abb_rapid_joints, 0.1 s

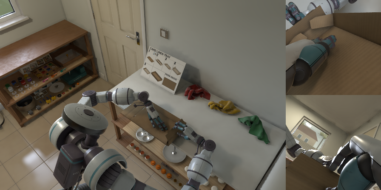R joints 66 44 -23 88 145 -76 -79, 698 -201 888, -4 87 -50, -2 50 87, 43, tips 21 27 153, 30 88 154, 6 92 154. L joints 96 41 -69 97 107 -61 -55, 700 26 763, -1 -20 -98, 12 97 -20, 35, tips 73 -128 92, 38 -178 119, 7 -189 126. Torso joints 306. Base. Camera -144 -809 2293, 47 53 -71, 71 -70 -6
T_ROB_R: MoveAbsJ [65.8,44.4,-23.2,87.7,145.0,-76.4,-79.2], vmax, fine, tool0;
T_ROB_R: g_MoveTo 42.8;
T_ROB_R: Set_thumb [21.1,27.0,152.8];
T_ROB_R: Set_index [29.8,88.1,154.2];
T_ROB_R: Set_middle [5.8,92.2,154.3];
T_ROB_L: MoveAbsJ [96.4,41.4,-69.0,96.9,107.1,-61.1,-55.2], vmax, fine, tool0;
T_ROB_L: g_MoveTo 35.5;
T_ROB_L: Set_thumb [72.9,-127.6,91.7];
T_ROB_L: Set_index [37.8,-177.6,118.9];
T_ROB_L: Set_middle [6.6,-189.4,125.7];
Set_torso [306.5];
Set_base [0.0,0.0,0.0];

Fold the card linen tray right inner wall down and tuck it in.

T_ROB_R: MoveAbsJ [66.2,44.6,-23.8,87.6,144.0,-76.4,-78.8], vmax, fine, tool0;
T_ROB_R: g_MoveTo 37.2;
T_ROB_R: Set_thumb [22.1,30.9,152.7];
T_ROB_R: Set_index [29.8,86.0,153.9];
T_ROB_R: Set_middle [5.8,90.1,153.7];
T_ROB_L: MoveAbsJ [97.7,40.7,-70.9,96.6,104.4,-62.4,-52.7], vmax, fine, tool0;
T_ROB_L: g_MoveTo 20.7;
T_ROB_L: Set_thumb [72.8,-127.6,91.8];
T_ROB_L: Set_index [37.8,-176.7,119.7];
T_ROB_L: Set_middle [5.2,-171.4,142.1];
